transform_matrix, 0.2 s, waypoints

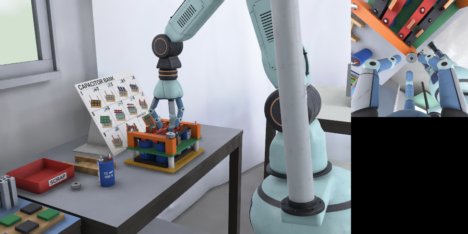R 363 -24 161, 1 1 -100, -97 -22 -1, 42, tips 0 -29 146, 25 15 147, -25 14 147. Base. Camera -218 948 493, 48 -84 -26, -87 -49 -2
matrix: 0.223 -0.975 0.007 0.363 -0.975 -0.223 0.013 -0.024 -0.011 -0.010 -1.000 0.161; gripper: 0.042; thumb: 0.000 -0.029 0.146; index: 0.025 0.015 0.147; middle: -0.025 0.014 0.147
base: 0.000 0.000 0.000

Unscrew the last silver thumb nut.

matrix: 0.220 -0.976 0.003 0.360 -0.976 -0.220 0.006 -0.030 -0.005 -0.004 -1.000 0.162; index: 0.026 0.015 0.147
